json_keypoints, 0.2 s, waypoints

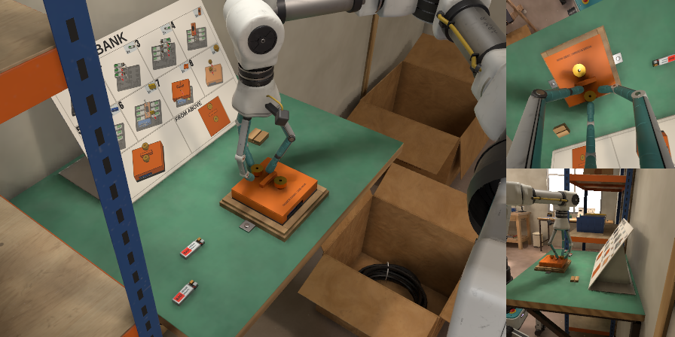R 494 -214 914, -1 0 -100, 83 55 -1, 33, tips 0 -23 199, 20 12 199, -20 11 200. Camera 94 429 1582, 40 -63 -66, -85 -53 -1
{"arm": {"points": [494.5, -213.6, 1033.9, 471.8, -228.5, 914.0, 515.9, -199.4, 913.7], "thumb": [0.0, -22.7, 199.3], "index": [19.8, 11.9, 199.5], "middle": [-19.7, 11.4, 199.7]}}

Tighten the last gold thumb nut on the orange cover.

{"arm": {"points": [495.0, -214.8, 1030.6, 484.3, -222.0, 910.6, 505.6, -208.1, 910.6], "thumb": [0.0, -11.7, 199.3], "index": [9.8, 5.9, 199.5], "middle": [-9.7, 5.4, 199.8]}}
